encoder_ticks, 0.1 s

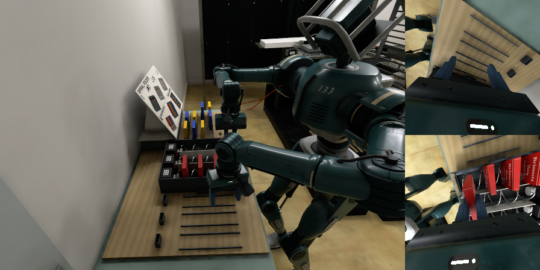R joints 89 24 -82 106 -89 91 4, 410 -23 195, 3 12 -99, 98 -22 0, 15. L joints 99 42 -103 95 -83 79 144, 497 187 148, 3 -6 -100, 100 4 3, 72. Torso joints 425. Base. Camera 640 605 678, -16 -82 -55, -97 22 -5
3066,2326,1117,3251,1039,3079,2095,15,3172,2523,878,3128,1101,2947,3688,72,425,0,0,2048

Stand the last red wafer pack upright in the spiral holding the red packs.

3061,2307,1111,3243,1029,3070,2104,12,3172,2522,878,3128,1101,2947,3688,72,425,0,0,2048
